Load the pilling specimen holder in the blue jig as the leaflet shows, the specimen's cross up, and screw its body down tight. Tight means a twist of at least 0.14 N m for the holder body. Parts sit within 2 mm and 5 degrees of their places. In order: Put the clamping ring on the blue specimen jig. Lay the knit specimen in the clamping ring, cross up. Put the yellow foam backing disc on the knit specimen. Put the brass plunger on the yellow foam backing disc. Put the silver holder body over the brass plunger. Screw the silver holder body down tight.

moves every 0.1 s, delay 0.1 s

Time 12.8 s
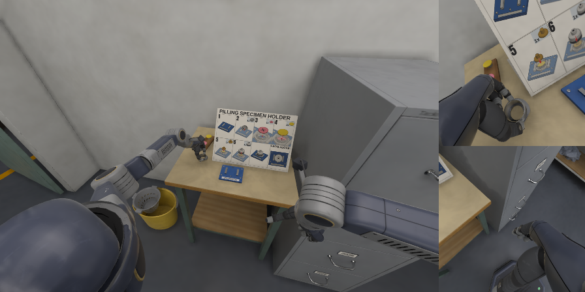C539 R550617307460589524592539508096t515488623i521606624m504606625r487607622l472604602e613554257 L478648414522597493469500405026t516481624i515426625m506455563r490458556l478458551e425594322

hold
hold
hold
L502495491500499499500
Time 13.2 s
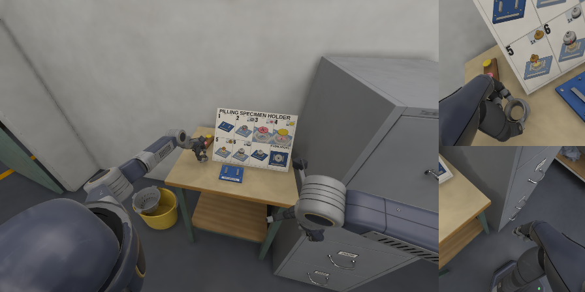C539 R550617307460589524592539508096t515488623i521606624m504606625r487607622l472604602e613554257 L479647411522597494471500404026t516481624i514426625m506455563r490458556l478458551e423594320

L504491481500497499500
L506488471500496499500
L508486465500495498500
L510486460500494498500
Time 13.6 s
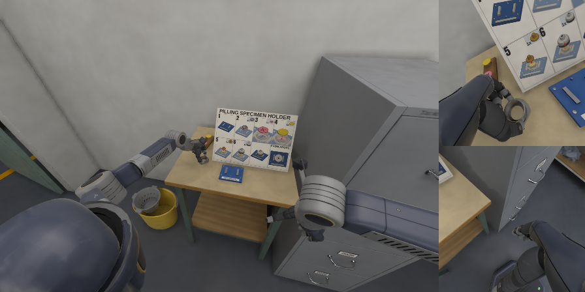C539 R550617307460589524592539508096t515488623i521606624m504606625r487607622l472604602e613554256 L481644404524597494474501403026t516481624i514426625m506455563r490458556l478458551e418595316

L511486456499494498500e484504481
L512486453499494498500e486504481
L513486451499494498500
L514487449498494498500
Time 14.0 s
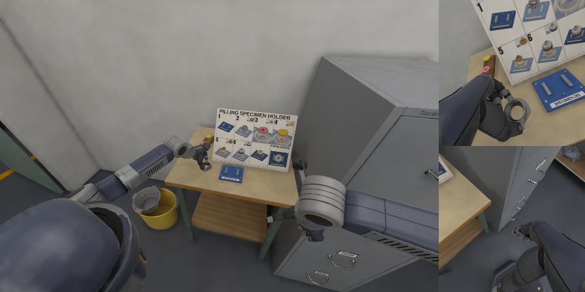C539 R550617307460589524592539508096t515488623i521606624m504606625r487607622l472604602e613554257 L485638386527596497484501401026t516481624i514426625m506455563r490458556l478458551e410598306

L515488449498493499500t500484497m500500499r500499500
L516488449497493499500e499509490
L516489449497494498500e501508492
L517490449496494498500e504509496
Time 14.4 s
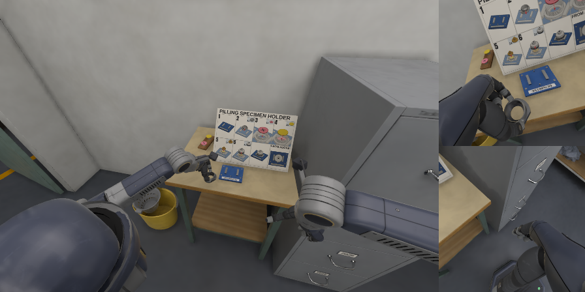C539 R550617307460589524592539508096t515488623i521606624m504606625r487607622l472604602e613554257 L491633365531595498494500400026t516481624i514426625m506455563r490457556l478458551e408603299

L518491449495494498500e509510501
L518491450495494499500e512510506
L517490452495495499500e515509510
L514491459496496499500e516508512
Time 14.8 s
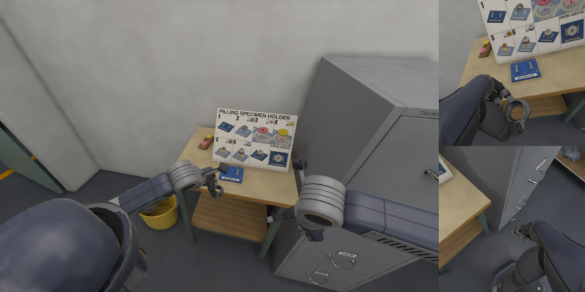C539 R550617307460589524592539508096t515488623i521606624m504606625r487607622l472604602e613554257 L499628343534594496504494400026t515481624i514426625m506455562r490457556l478458551e411608298

L510493468498496499500e515506511
L506496482
hold
hold
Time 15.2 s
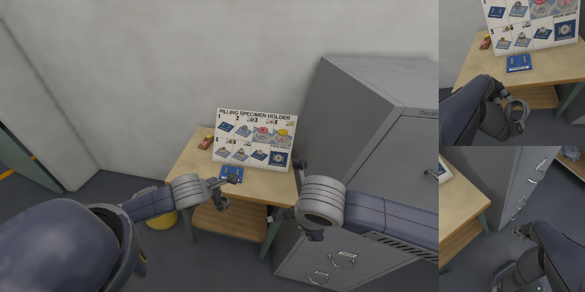C539 R550617307460589524592539508096t515488623i521606624m504606625r487607622l472604602e613554257 L503625330537593496510491401026t515481624i514426625m506455562r490457556l478458551e416610301

hold
Lt499484497
L500499498
B501502498
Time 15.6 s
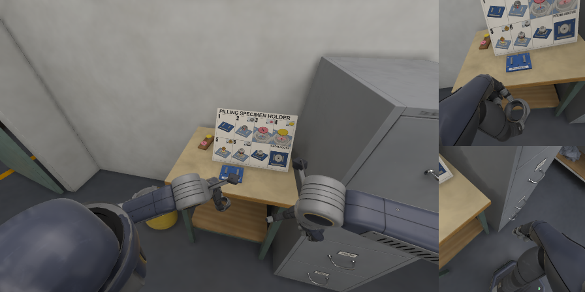C539 R550617307460589524592539508096t515488623i521606624m504606625r487607622l472604602e613554257 L503625330536593495509491401026t515481624i514426625m506455562r490457556l478458551e417610301

B505507493
B511515486
B516524479
L498501503499500500500 B521532472
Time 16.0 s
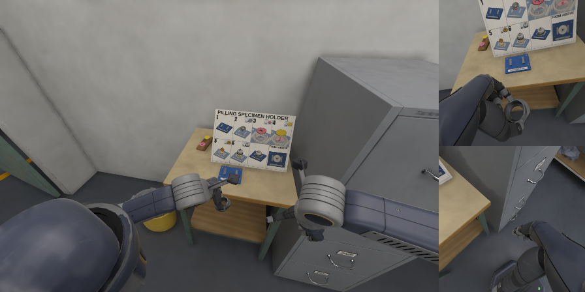C538 R550617308460588524592539509096t515488623i521606624m504606625r487607622l472604602e612555258 L503625331536593495509491401026t514481624i514426625m506455562r490457556l478458551e416610303

B526538466
B531544461
B534548457
B537551453
